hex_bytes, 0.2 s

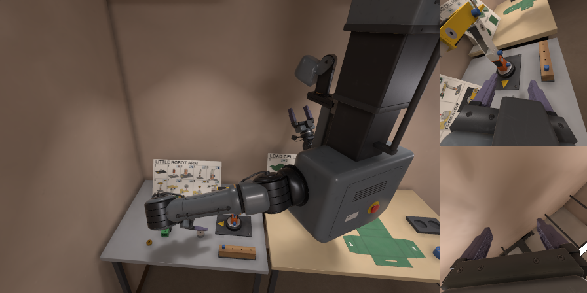R 422 417 1127, -27 -73 63, -92 0 -40, 94. L -66 868 767, 85 47 22, -7 52 -85, 68. Base. Camera 1017, 0 50 87, 100 -1 0

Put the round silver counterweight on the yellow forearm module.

80080080080080080000066E84874D5F463964C476800800800
